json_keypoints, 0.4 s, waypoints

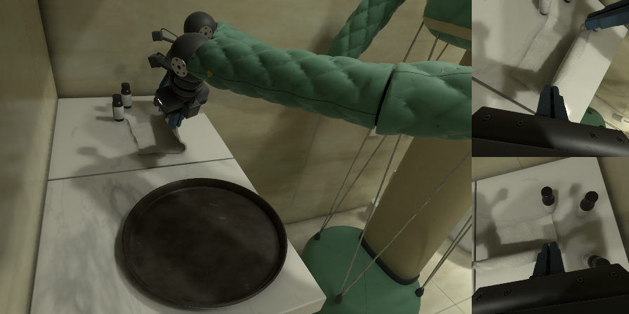R 844 -300 78, 51 3 -86, 5 -100 0, 4. L 841 -131 79, 5 -45 -89, -93 -35 13, 3. Camera 996 511 437, -38 -74 -56, -92 38 14
{"right": {"points": [782.3, -303.5, 180.7, 843.4, -288.5, 77.9, 844.5, -312.0, 77.8]}, "left": {"points": [835.5, -77.2, 186.3, 830.2, -134.8, 80.5, 851.9, -126.5, 77.5]}}

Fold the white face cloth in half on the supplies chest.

{"right": {"points": [868.8, -300.0, 171.1, 894.1, -287.1, 54.0, 895.2, -309.7, 53.9]}, "left": {"points": [890.1, -74.0, 159.8, 878.5, -131.8, 54.8, 897.5, -124.3, 50.6]}}
